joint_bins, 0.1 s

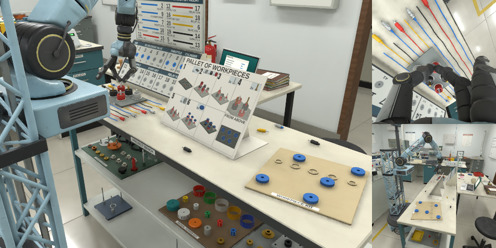R joints -6 46 37 103 -27 42 -77, 594 384 143, -10 10 -99, -66 74 14, 0, tips 0 -12 175, 30 105 172, 0 11 177, -30 111 168. Torso joints 582. Base. Camera -310 -841 566, 68 62 -41, 67 -74 -1

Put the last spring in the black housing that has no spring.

120 134 127 116 128 133 130 0 128 128 128 128 128 128 128 128 128 128 128 128 128 128 128 128
